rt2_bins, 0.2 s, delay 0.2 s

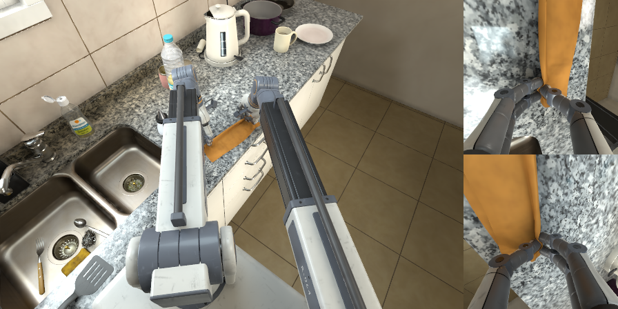R 592 403 926, 20 37 -91, 19 89 41, 0, tips 0 -9 146, 12 4 147, -12 4 147. L 408 444 925, -9 -34 -94, -21 -91 35, 0, tips 0 7 146, 12 -5 147, -12 -5 147. Camera 19 45 1634, 46 34 -82, 60 -80 0

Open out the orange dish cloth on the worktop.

0 128 128 128 128 128 128 240 128 121 129 128 137 129 128 137 129 128 128 128 128 128 128 243 128 136 129 128 119 129 128 121 128
